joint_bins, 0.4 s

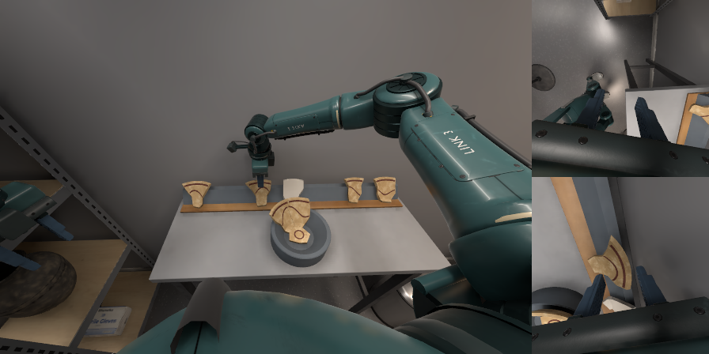R joints 101 21 -119 79 -84 65 -21, 564 -125 108, 17 -5 -98, 96 -22 17, 47. L joints -35 110 37 121 -76 81 -78, 366 330 212, 0 -1 -100, 87 -49 0, 47. Torso joints 447. Base. Head -15 42. Camera 110 -22 532, 72 -19 -67, -26 -97 0

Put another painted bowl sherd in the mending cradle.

127 129 127 128 126 125 130 110 128 128 128 128 128 128 128 108 128 128 128 128 128 128
